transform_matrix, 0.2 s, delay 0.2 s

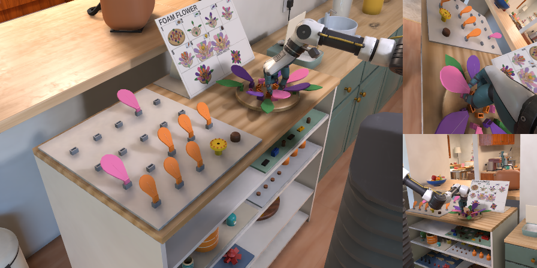R 445 -458 63, -4 -5 -100, 82 57 -6, 4, tips 15 33 124, 16 60 125, 6 45 62, -10 43 56, -22 42 51. Base. Camera 157 745 774, 35 -73 -59, -91 -42 -2
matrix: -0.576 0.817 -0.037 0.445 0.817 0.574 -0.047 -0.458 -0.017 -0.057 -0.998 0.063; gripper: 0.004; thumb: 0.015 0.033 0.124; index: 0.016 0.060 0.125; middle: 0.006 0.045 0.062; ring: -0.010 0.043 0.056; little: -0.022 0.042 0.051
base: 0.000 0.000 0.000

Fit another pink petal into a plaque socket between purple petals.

matrix: -0.582 0.810 -0.069 0.446 0.804 0.586 0.105 -0.461 0.126 0.005 -0.992 0.059; gripper: 0.000; thumb: 0.017 0.041 0.122; index: 0.017 0.052 0.123; ring: -0.010 0.043 0.055; little: -0.021 0.041 0.051
